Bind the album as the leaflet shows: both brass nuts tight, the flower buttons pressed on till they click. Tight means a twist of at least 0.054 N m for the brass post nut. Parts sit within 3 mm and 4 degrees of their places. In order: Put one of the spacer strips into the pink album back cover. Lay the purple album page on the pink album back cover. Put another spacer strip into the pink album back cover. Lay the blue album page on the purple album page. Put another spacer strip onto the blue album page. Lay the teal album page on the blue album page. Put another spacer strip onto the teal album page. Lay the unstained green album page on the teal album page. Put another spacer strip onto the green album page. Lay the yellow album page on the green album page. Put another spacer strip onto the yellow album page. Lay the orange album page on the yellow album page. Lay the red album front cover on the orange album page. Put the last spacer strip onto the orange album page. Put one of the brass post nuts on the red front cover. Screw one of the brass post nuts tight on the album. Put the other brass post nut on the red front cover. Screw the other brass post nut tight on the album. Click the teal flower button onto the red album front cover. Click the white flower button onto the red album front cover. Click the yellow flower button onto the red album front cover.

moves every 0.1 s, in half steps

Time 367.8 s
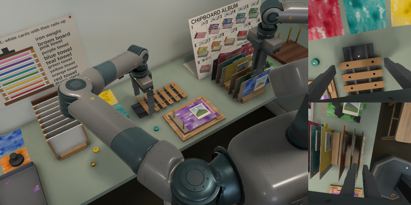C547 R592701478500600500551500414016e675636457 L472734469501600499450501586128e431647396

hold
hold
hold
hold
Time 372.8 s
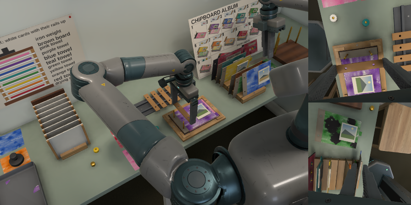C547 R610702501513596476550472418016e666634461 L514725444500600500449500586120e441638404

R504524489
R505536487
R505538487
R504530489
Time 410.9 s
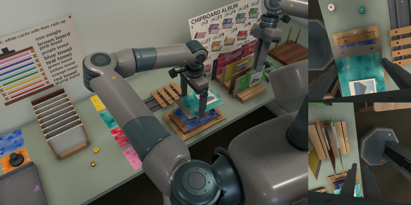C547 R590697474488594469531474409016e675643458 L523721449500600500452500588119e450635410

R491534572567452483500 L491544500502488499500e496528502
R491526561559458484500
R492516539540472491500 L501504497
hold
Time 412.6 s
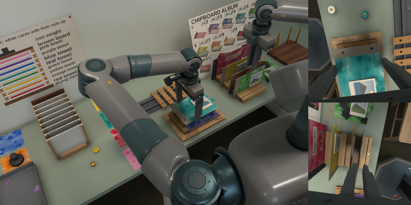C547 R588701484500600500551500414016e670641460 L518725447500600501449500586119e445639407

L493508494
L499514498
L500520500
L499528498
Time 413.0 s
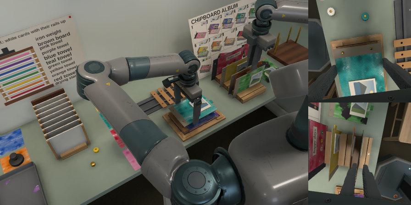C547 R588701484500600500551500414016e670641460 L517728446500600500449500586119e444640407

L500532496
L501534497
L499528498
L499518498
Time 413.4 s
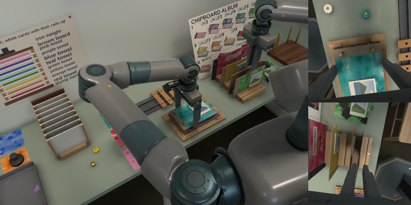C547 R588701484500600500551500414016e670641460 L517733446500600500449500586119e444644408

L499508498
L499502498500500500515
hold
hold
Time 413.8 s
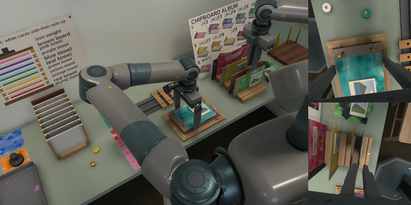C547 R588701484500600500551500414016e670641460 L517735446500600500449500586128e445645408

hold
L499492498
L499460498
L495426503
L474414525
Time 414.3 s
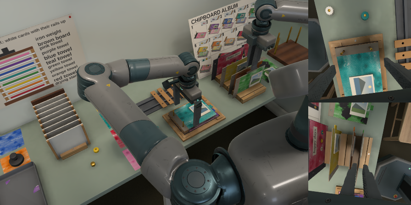C547 R588701484500600500551500414016e670641460 L517727447500600500449500586128e444642407

L449430552e489462485
L422470580
L405508599
L395538608
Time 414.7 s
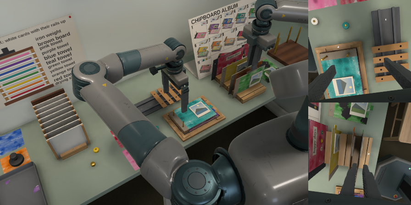C547 R588701484500600500551500414016e670641460 L503723461501600499449501586128e442638405

L397550607
L412556591
L431556571
L457542542
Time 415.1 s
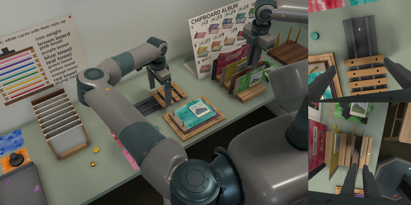C547 R588701484500600500551500414016e670641460 L490731476501600499449501586128e443646407

hold
hold
hold
hold
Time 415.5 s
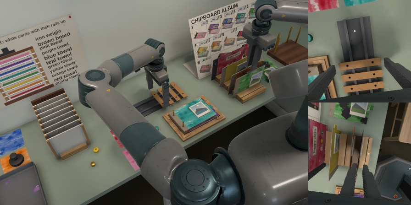C547 R588701484500600500551500414016e670641460 L487734478500600500449500586128e443648407

hold
hold
R533518518 L499510498
R561538538e536520483 L500520500
R561554536 L502526499
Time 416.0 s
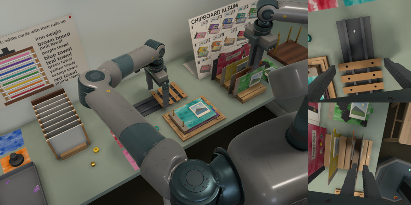C547 R593704487500600500551500414016e673642459 L487736478500600500449500586128e443649407

R533556520 L502522499
R508546503 L501514497
R499532498
R498516496 L498502496
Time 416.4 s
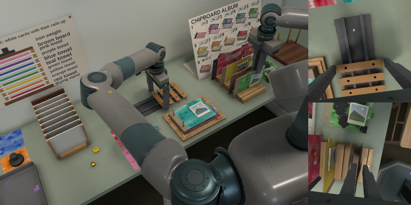C547 R597713490500600500551500414016e676646457 L487739478500600500449500586128e444651408

R499506498500500500484 L499500498500500500484
L499498498
R499498498
hold
hold
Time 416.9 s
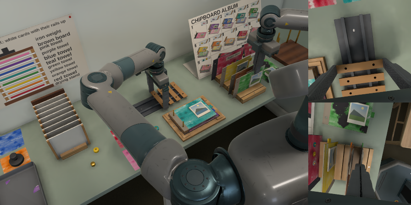C547 R597714490500600500551500414001e676647457 L487739478500600500449500586120e444651408

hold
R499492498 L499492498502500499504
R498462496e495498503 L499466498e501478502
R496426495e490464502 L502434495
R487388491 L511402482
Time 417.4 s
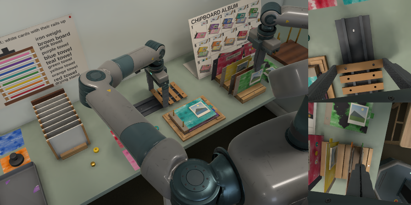C547 R597711490500600500551500414001e676645457 L487736479500600500449500586120e443648407

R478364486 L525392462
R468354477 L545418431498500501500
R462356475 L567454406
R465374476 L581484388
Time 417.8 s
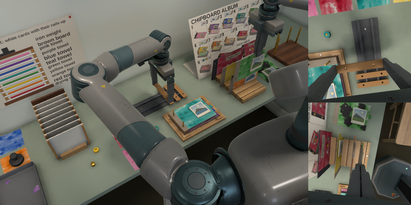C547 R593688488499600500551500414001e671633458 L493720471500600501449499586120e441639404

R471396480 L583494385e494482492
R481434487 L583500385
L579506393
L558522420
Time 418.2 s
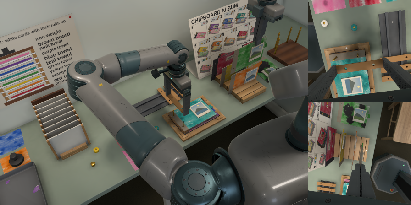C547 R588672485500600500551500414001e666626459 L507719452499600501449499586120e440635403

L534536454
L513534481
hold
hold
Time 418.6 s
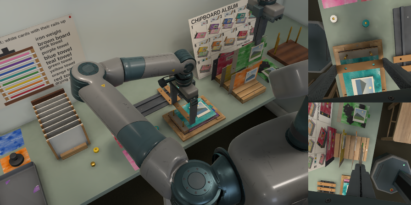C547 R588671485500600500551500414001e666626459 L513725444500600500449500586120e441638404

hold
hold
L480500485
L462502475
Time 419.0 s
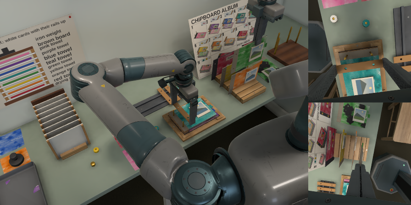C547 R588671485500600500551500414001e666626459 L513725444500600500449500586120e440639403

L463504477
L478504486
L493508494
R502500495498502501500 L499514498
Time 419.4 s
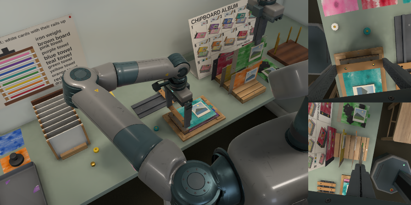C547 R588671485500600500551500414001e666626459 L508726441500600500449500586120e436639400

R504506474482512504500 L502526499
R503512448462526509500 L501538497
R503518424443540515500e525534497 L499538498e505520506
R502520413433550517500e540542491 L499532498
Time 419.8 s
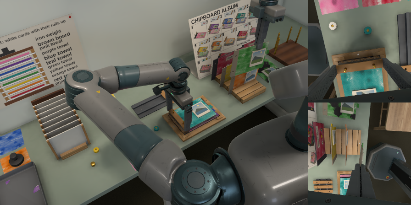C547 R588674478494598482540486409001e668629459 L508731441500600500449500586120e436643400

R502520409427554518500 L499518498
R502518409427554518500 L501508497500500500515
R500516410425554519500
R499514412425554519500 L501496497
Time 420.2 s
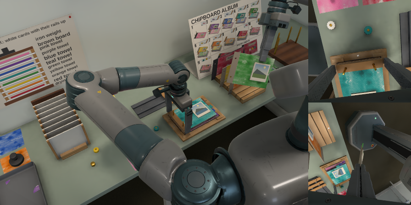C547 R589677462472580448514449415001e679639455 L508734441500600499449501586128e437644401

R496516414425554519500 L505464497503506501500
R493520417426554521500 L512426497503510501500
R487530418426554521500 L521388497500516500500
R481540421425554519500 L525366497500520500500
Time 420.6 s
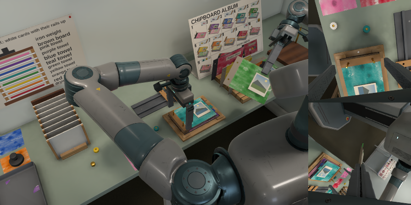C547 R588681448444548432499418443001e695652444 L510724441500600500454500589128e437638400

R471556423425554519500e570562426 L533356496500528500500e525416502
R464568426427554518500 L542358496500538500500e534416506
R462570436435548517500 L564376495498554501500
R467562447446540512500 L583400495498570501500
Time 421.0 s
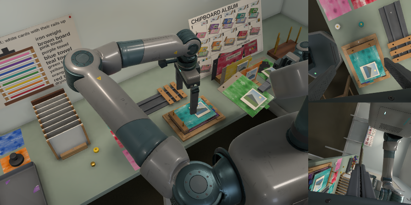C547 R582692435421511440498401485001e706663432 L517699441500600501474499597128e442623401

R480542465466526507500 L600438493498584501500
R490520483484514503500 L608466495500590500500
R495506494 L609490494500592500500
L609500492500594500500e588512557
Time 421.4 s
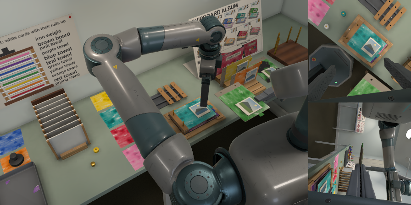C547 R580697431414500449500400500001e708667429 L536691440499600500527500596128e456621411

L609504492499594498500e590514553
L610506491499592498500
L600506493501584497500
L585506494502572499500
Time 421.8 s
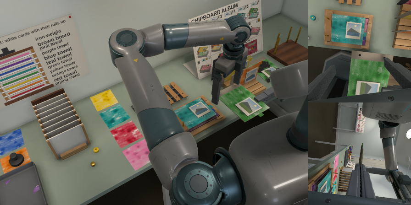C547 R580697431414500449500400500001e708667429 L555692439500600499574501567128e473623420

L554502497502546499500
L524500495
L505498497
hold
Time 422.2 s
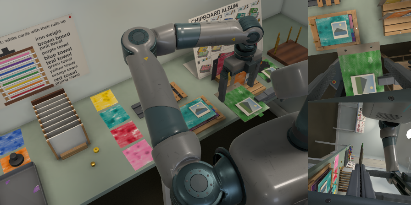C547 R580697431414500449500400500001e708667429 L562693439500600500586500551128e479624423

hold
L500512500
L503524501
L502530499
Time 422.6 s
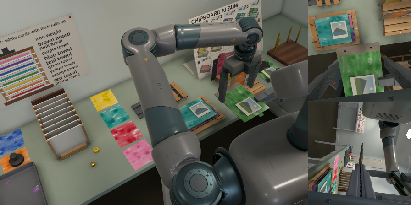C547 R580697431414500449500400500001e708667429 L562695439500600500586500551128e479626423

L499526498
L498518496
L499510498
L499504498
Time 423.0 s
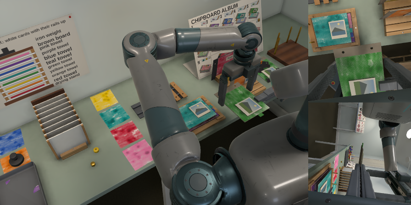C547 R580697431414500449500400500001e708667429 L562699439500600500586500551128e479628424

L499500498500500500484
hold
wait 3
L499498498500500500504
R499498498500500500515
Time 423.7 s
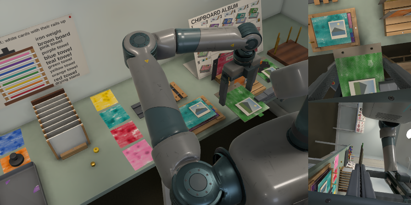C547 R580697431414500449500400500001e708667429 L562699439500600500586500551119e479628424

hold
hold
L498498496
R504498498
R528498513
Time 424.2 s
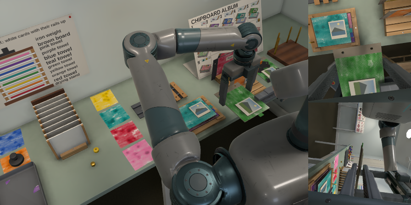C547 R580697431414500449500400500016e708667429 L562699439500600500586500551119e479628424

R554494532504498500500 L492498497
R562478559520486495500 L462500498500496500500
R550460576538472491500 L428504500500486500500
R520444586555460486500 L407516508499458498500
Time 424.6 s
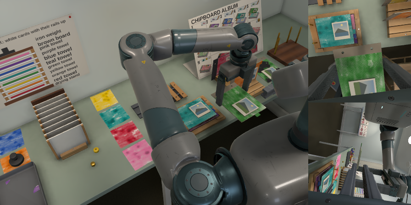C547 R590695440418507444499400490016e709664428 L557699440500600500584500553119e474629422

R491438586566452481500e414456601 L407528514499428498500e427508470
R477446585572448480500e395444612 L420536517500410500500
R476462586574446479500 L429538517501402502500
R477484590575446481500 L433538517500400500500
